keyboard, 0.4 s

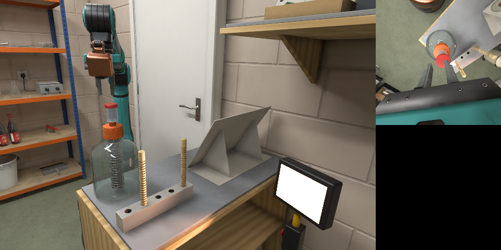R -273 125 778, 0 100 0, 98 0 22, 29. Camera 517, 0 29 96, 100 -1 0

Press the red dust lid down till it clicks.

> a83 r19 z65
